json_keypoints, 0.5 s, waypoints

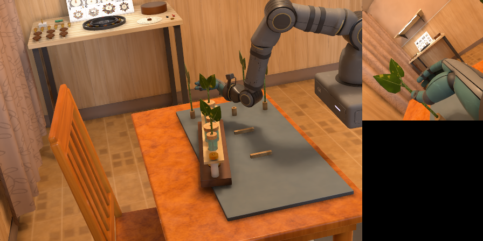R 557 -248 138, 98 -21 -3, -21 -98 0, 19, tips 13 24 104, 18 56 106, 3 55 105. Base. Camera 752 1483 845, -6 -90 -43, -99 12 -11
{"arm": {"points": [439.5, -222.8, 142.3, 560.9, -228.4, 138.3, 552.8, -266.8, 138.2], "thumb": [12.9, 23.6, 104.3], "index": [17.6, 55.7, 105.7], "middle": [3.1, 55.2, 105.2]}, "base": [0.0, 0.0, 0.000]}

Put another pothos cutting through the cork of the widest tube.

{"arm": {"points": [465.9, -227.2, 140.2, 587.3, -232.5, 136.0, 579.2, -271.1, 135.9], "thumb": [12.8, 22.8, 105.0], "index": [17.7, 55.6, 105.7], "middle": [3.0, 55.2, 105.2]}, "base": [0.2, 0.1, 0.000]}
